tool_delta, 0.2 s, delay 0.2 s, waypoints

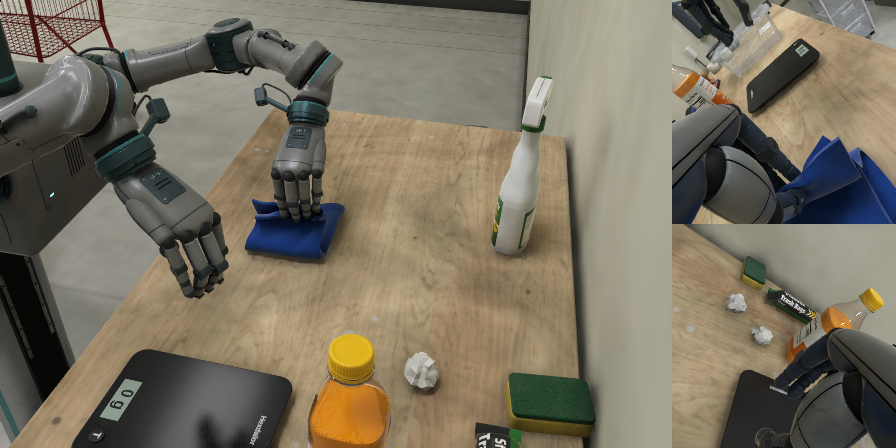R -162 480 580, 0 100 0, 85 0 -52, 40, tips 15 20 122, 21 75 123, 4 75 123, -12 75 120, -28 78 107. L -71 570 830, -1 99 -11, 20 11 97, 1, tips 15 -35 122, 22 -53 121, 4 -50 124, -12 -47 119, -28 -50 106. Camera 1529, 0 58 81, 100 0 0

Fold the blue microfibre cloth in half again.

R500500501500500500500t500500500i500500500m500501500r500500500l500500500 L497570514521501500499t502483494i498508497m501507497r500500500l500500500
